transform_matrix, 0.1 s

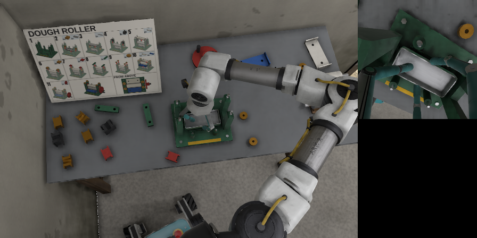R 410 -301 47, 0 0 -100, -34 -94 0, 45, tips 0 -16 199, 32 16 200, -32 17 200. Base. Camera 108 -70 1179, 28 -14 -95, -46 -89 0
matrix: 0.941 -0.338 0.000 0.410 -0.338 -0.941 -0.001 -0.301 0.000 0.002 -1.000 0.047; gripper: 0.045; thumb: 0.000 -0.016 0.199; index: 0.032 0.016 0.200; middle: -0.032 0.017 0.200
base: 0.000 0.000 0.000

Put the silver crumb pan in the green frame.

matrix: 0.938 -0.348 0.000 0.411 -0.348 -0.938 -0.001 -0.300 0.000 0.001 -1.000 0.040; gripper: 0.030; index: 0.009 0.013 0.195; middle: -0.011 0.015 0.195
